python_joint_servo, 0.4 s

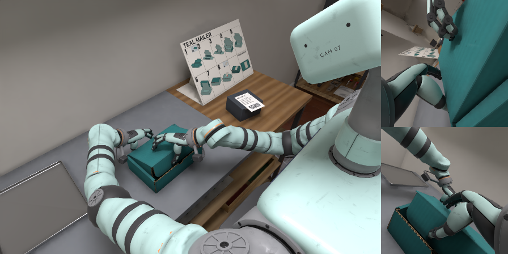R joints 29 18 -41 114 24 -73 69, 464 24 953, 27 37 -89, 90 24 37, 65, tips 12 1 105, 18 78 106, 4 79 105. L joints 65 22 -53 42 130 -67 -63, 590 25 896, 9 -25 -96, -4 97 -26, 77, tips 14 4 104, 18 -86 105, 3 -86 105. Torso joints 304. Base. Camera 23 332 1575, 52 -51 -68, -70 -71 0
right.servo_j([0.502, 0.316, -0.720, 1.989, 0.423, -1.276, 1.202])
right.gripper.move(0.065)
right.move_thumb(0.012, 0.001, 0.105)
right.move_index(0.018, 0.078, 0.106)
right.move_middle(0.004, 0.079, 0.105)
left.servo_j([1.128, 0.382, -0.923, 0.735, 2.272, -1.161, -1.096])
left.gripper.move(0.077)
left.move_thumb(0.014, 0.004, 0.104)
left.move_index(0.018, -0.086, 0.105)
left.move_middle(0.003, -0.086, 0.105)
torso.move(0.304)
base.move(0.000, 0.000, 0.000)

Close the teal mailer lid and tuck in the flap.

right.servo_j([0.516, 0.306, -0.699, 1.979, 0.519, -1.346, 1.215])
right.gripper.move(0.062)
right.move_thumb(0.011, 0.004, 0.105)
right.move_middle(0.004, 0.078, 0.105)
left.servo_j([1.127, 0.383, -0.923, 0.738, 2.271, -1.159, -1.097])
left.gripper.move(0.076)
left.move_thumb(0.014, 0.003, 0.104)
left.move_index(0.018, -0.085, 0.105)
